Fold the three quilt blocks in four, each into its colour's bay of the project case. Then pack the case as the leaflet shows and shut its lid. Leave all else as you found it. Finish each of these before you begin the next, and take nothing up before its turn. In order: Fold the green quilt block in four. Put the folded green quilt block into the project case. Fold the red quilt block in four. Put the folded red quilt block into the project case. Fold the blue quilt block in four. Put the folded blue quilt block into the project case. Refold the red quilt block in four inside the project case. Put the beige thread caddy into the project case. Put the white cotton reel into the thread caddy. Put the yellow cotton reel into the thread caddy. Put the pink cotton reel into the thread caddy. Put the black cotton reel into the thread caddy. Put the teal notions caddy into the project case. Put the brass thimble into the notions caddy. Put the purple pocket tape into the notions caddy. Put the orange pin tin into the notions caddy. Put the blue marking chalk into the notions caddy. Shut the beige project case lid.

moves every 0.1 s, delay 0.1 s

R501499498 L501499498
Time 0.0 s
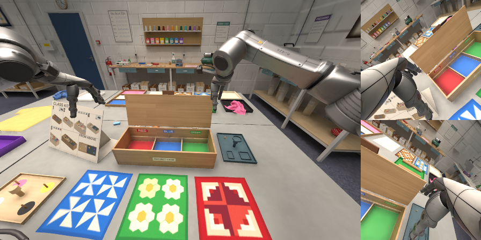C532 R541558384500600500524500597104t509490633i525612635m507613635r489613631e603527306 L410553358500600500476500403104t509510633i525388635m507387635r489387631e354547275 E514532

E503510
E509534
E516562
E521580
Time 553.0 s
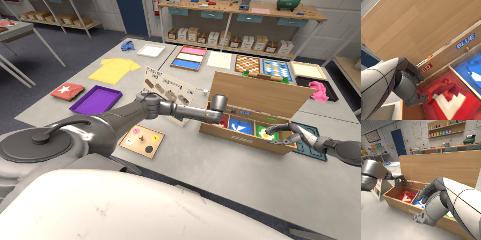C554 R608626317434573515521499598035t514525634i525577636m506576636r488577631e654529225 L561659381501600505472506404037t514476634i524423636m506422635r489421632e464598340 E520554

R497499496500504503500 L499509501
R497499498
hold
R498499500
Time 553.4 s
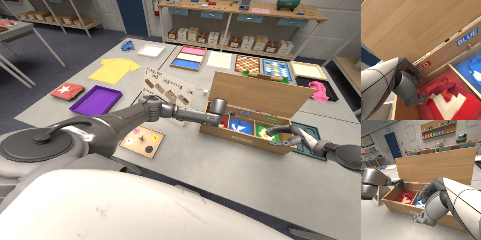C554 R607626317432571519526500597035t514525634i525577636m506576636r488577631e653528225 L561662382502600507474507404037t514476634i524423636m506422635r489421632e466600338 E520554

L498499499
hold
R497498499
R496498500
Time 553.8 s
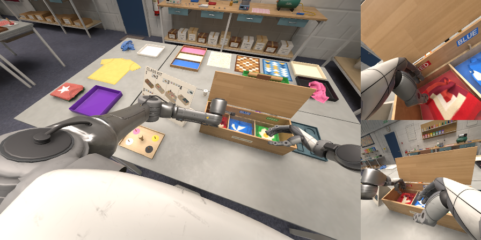C554 R607626317432571518526500597035t514525634i525577636m506576636r488577631e654528225 L561662382502600507474507404037t514476634i524423636m506422635r489421632e466600338 E520554

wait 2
R498499499
hold
L499500499
L499505499
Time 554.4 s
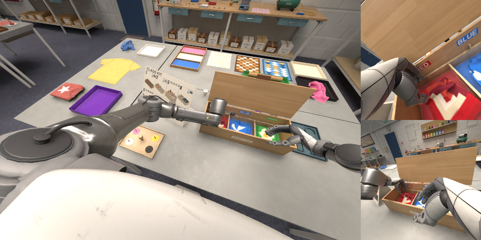C554 R607626317432571518526500597035t514525634i525577636m506576636r488577631e653528226 L561662382502600507474507404037t514476634i524423636m506422635r489421632e466600338 E520554

L498511500
L498515500
L498516500
L498517500
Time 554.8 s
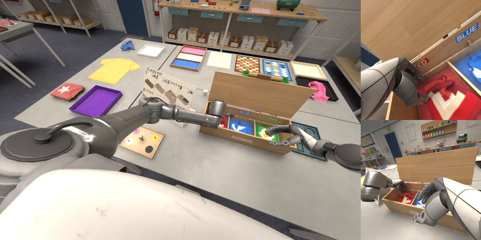C554 R607626317432571518526500597035t514525634i525577636m506576636r488577631e653528226 L561667382502600507474507404037t514476634i524423636m506422635r489421632e466602337 E520554

L498516500
L498513499
L498509499
hold
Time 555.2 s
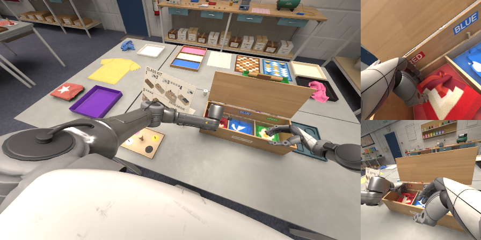C554 R607626317432571518526500597035t514525634i525577636m506576636r488577631e653528226 L561674382502600507474507404037t514476634i524423636m506422635r489421632e468605334 E520554

hold
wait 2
L499499500
Lt501496500i500505500m500503500r500504500
Lt501494500i500507500m500505500r500506500
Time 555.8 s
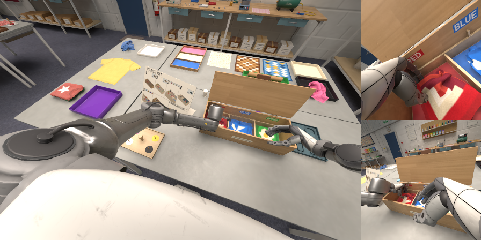C554 R607626317432571518526500597035t514525634i525577636m506576636r488577631e653528226 L561675382502600507474507404037t514476634i524423636m506422635r489422632e468606334 E520554

Lt501494500i500507499m500505500r500506500
Lt501495500i500507499m500505500r500506500
Lt501496500i500506500m500505500r500506500
Lt501496500m500505500r500506500
